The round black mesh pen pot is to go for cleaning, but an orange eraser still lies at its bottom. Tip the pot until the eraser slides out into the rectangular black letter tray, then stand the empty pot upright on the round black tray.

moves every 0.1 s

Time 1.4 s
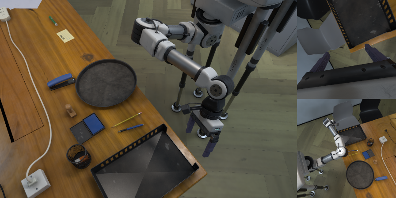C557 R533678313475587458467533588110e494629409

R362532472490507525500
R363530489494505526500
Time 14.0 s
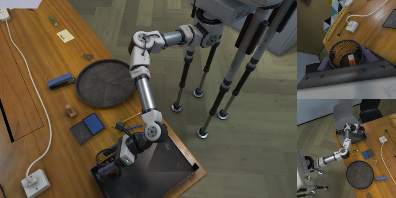C557 R457685300417548472501551586079e491644405

R532509487483513495500
R529510489482513496500
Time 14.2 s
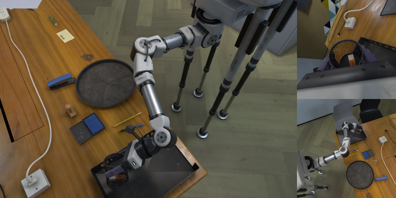C557 R464687297416548474511561578079e493648400

R526510491481513496500
R522511492481513496500
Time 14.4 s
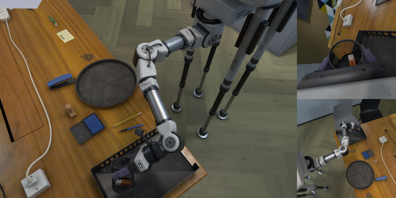C557 R469689295415547476520571567079e495651396

R518512493481512496500
R514513495481512496500e508510488
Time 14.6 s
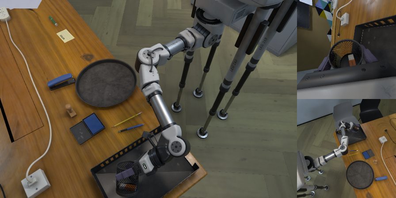C557 R473692294414546477528579554079e496654393

R510513496480511496500e507505490
R507513497480511497500e506501493
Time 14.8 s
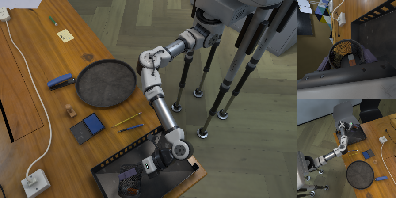C557 R476695293414545477534585539079e498656391

R504515499480511497500e505501494
R502515500479510497500e503501496
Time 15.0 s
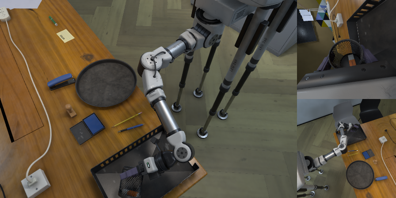C557 R477698292413544478539589524079e499656390

R500516500479510497500e502505497
R500516500479510497500e502507497
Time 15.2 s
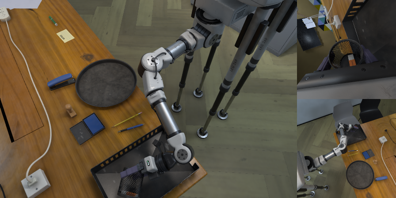C557 R477701292412542477542591506079e500657389

R500516500479510497500e503506496
R500515500479509497500e503504496
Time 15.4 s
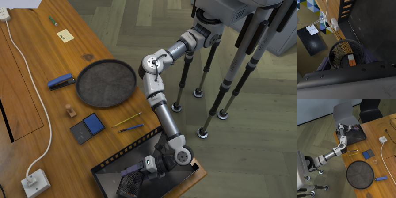C557 R477705292411540477543589489079e500658388

R500512500479509497500e503501497
R500509500479509497500e503500497
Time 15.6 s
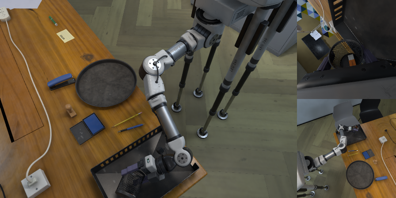C557 R477708292411539477544585473079e501659387

R500506500481508497500e504496496
R500504500483507497500e502499498
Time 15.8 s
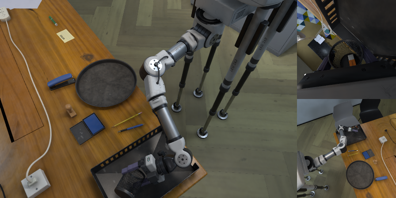C557 R477709292410537477544579458079e502658387

R500503501485506497500e500504499
R500502501486506498500
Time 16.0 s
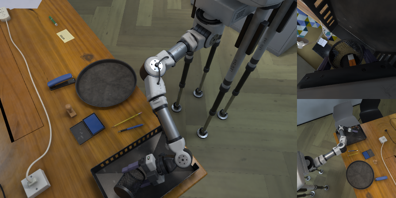C557 R477710292410536477543573447079e502659387

R500501500487505498500e501502498
R500501500487505498500e503495497
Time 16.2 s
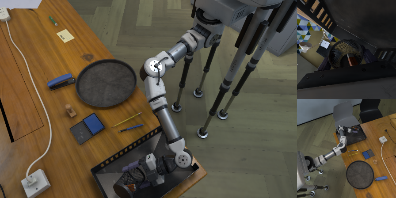C557 R477710292409535477542567439079e502659386

R500500500487505499500
R500500500487505498500
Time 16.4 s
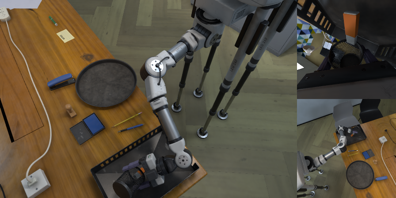C557 R476710292409534476540560431079e502659386

R500501500488505498500e501502499
R500500500490504499500e503495498
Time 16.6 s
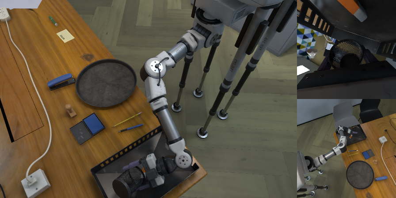C557 R476710292409534477539552424079e502659386

R501499500493502500500
hold
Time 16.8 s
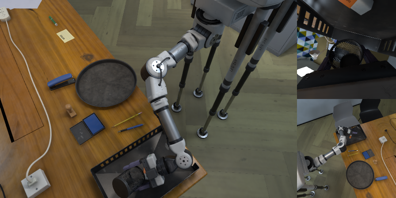C557 R477710292408532476537548421079e503658385

hold
R500500500
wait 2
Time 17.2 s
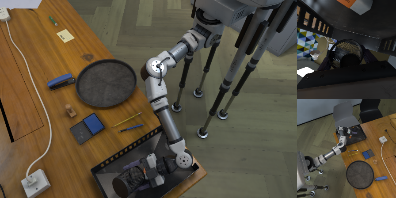C557 R477710292408532476537548420079e503658385

R500495500502499500500
R499489501506498501500
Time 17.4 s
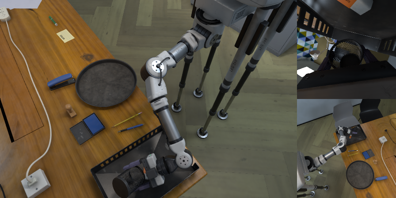C557 R477710292408532476538549421079e503658386

R498481505512497502500
R496476510517495502500e497472508
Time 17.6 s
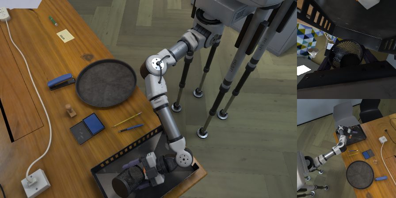C557 R476706293409533477539555426079e502655386

R493472517522494503500
R491472524525493503500
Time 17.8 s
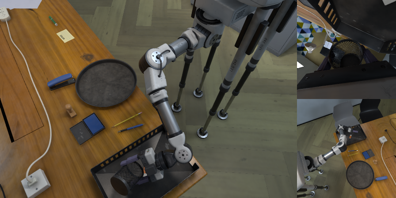C557 R475700296409535478541567438079e501647389

R489475529527493503500
R487478533527494503500
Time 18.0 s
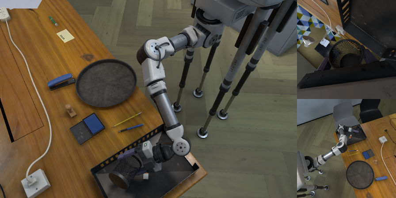C557 R473695302409537480542579455079e500640394

R486482537527494502500e488477527
R486484540526494501500e484486531
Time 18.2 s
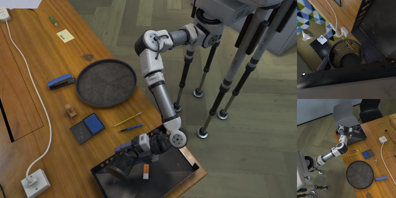C557 R470691310409539484542587473079e497635399

R484487543526495501500e482492534
R484489544526494501500e484491535
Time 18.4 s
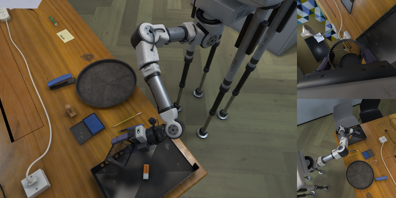C557 R467688319410541488542590492079e493632407

R483490546525494500500e484492538
R483491547525494500500e484497539
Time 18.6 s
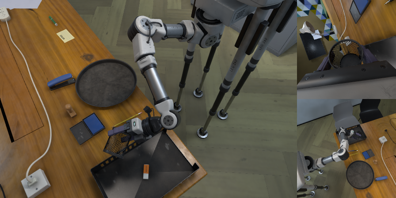C557 R463686329410543492542590512079e490630415

R483493549525495499500e486497540
R483495550524495498500e488497541
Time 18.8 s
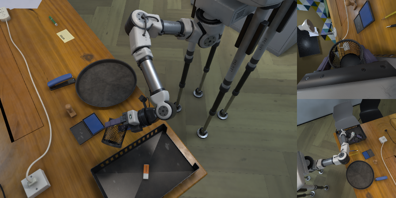C557 R460685339411545496542586530079e487630423

R482495552524495498500e491496543
R482497553523494498500e493497545
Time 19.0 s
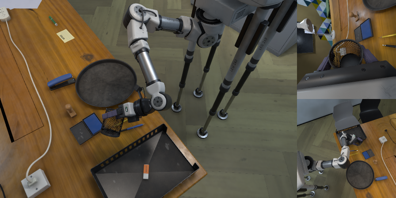C557 R456684350411546501541578547079e485629433

R482498554523494497500e495498546
R483499555522495497500e496502547
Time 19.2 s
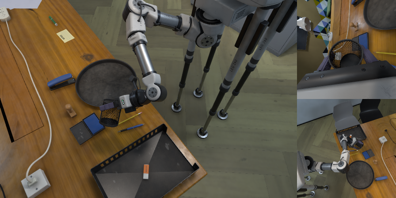C557 R452684362412548505540568561079e484628443

R483501556521496497500e499502547
R482503557521496496500e501504548
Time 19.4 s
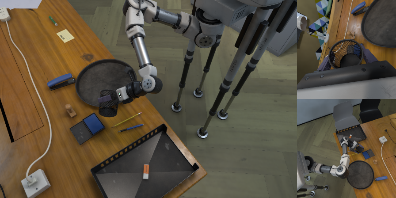C557 R449684374413549510540556572079e483629453

R482504558520496496500e504503549
R483506559519496496500e509499548
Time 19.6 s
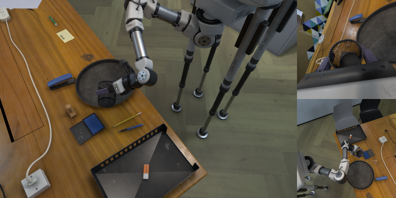C557 R445685386414549515539543581079e484630464

R484509559518496496500e510506548
R484512559518497495500e512505545
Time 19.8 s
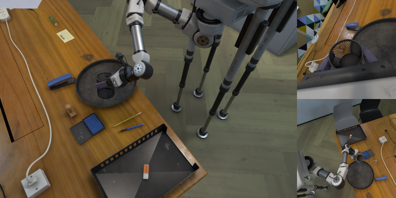C557 R441687399415550519537530588079e486630474

R484517558517498495500e513506542
R485521556515498496500e513512540
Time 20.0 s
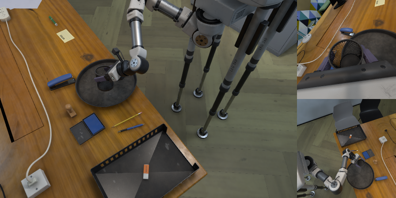C557 R437690412417550524537517591079e489631483

R488530549513498496500e509517531
R491537539510499496500
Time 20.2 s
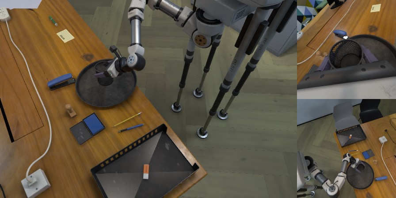C557 R435696423418550528536507593079e491635490

R495538524506499498500
R498535512503500499500
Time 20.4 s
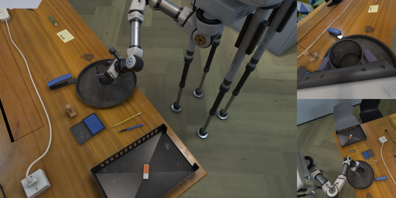C557 R433705429419550530535501593079e492638493

R499528504
R500521501e495505495
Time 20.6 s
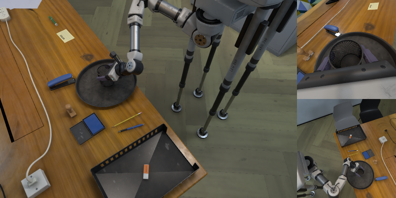C557 R433711430419550531536500593079e490641492

R501514500
R501509500
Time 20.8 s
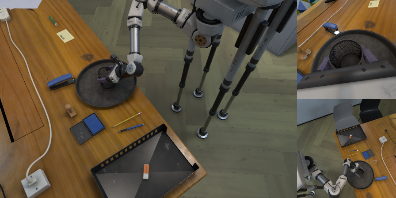C557 R433714430419550531536500593079e489641490

R500505500
hold
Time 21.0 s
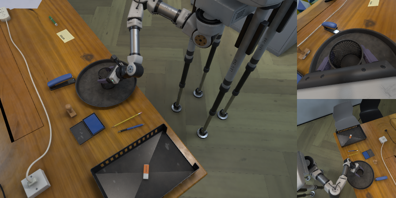C557 R433716430419550531536500593079e489642490

hold
hold
R500500500500500500531
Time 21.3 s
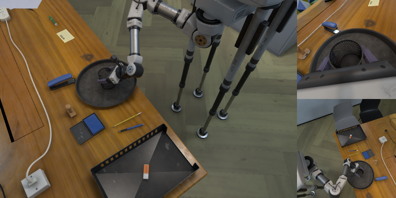C557 R433716430419550531536500593079e489642490

hold
hold
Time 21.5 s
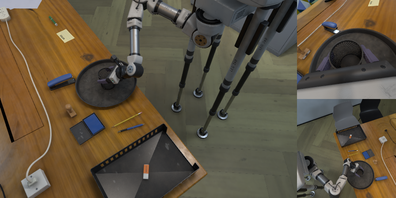C557 R433716430419550531536500593089e489642490

hold
hold
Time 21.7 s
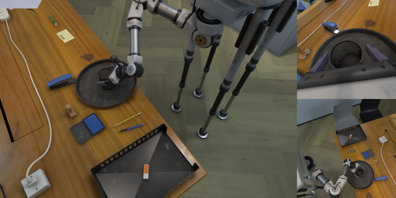C557 R433716430419550531536500593110e489642490

hold
R501497500
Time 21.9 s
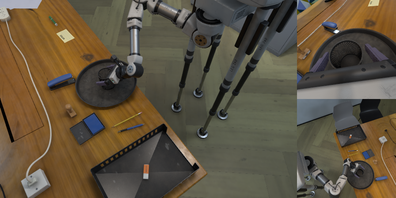C557 R433715430419550531536500593110e489642490

R503493499
R506484498500500499500
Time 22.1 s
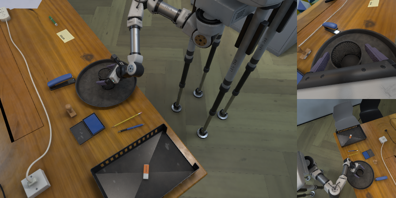C557 R434714429419550531536500593110e489641490

R510473497500500498500
R514464495499500496500e511479507
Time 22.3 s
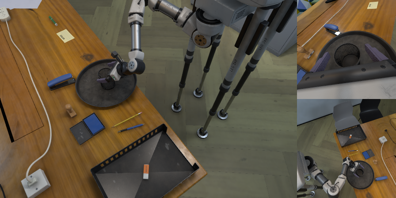C557 R436707429420552531536500593110e491638491

R516459493498500495500e511491514
R516459494498500494500e512492516
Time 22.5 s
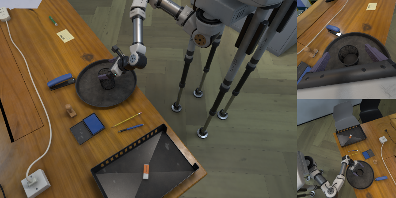C557 R440698427422556529536500593110e493635494

R515462495498500494500e512487511
R513470495498500495500e509487505
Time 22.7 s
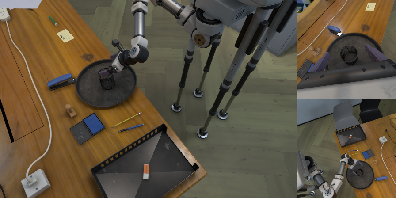C557 R443690426425560528535500594110e496632496

R509480496499500497500
R504490498
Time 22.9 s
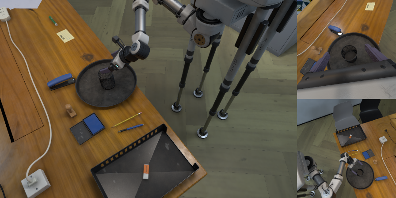C557 R445687425426561528535500594110e497630496

R501496500500500499500
hold
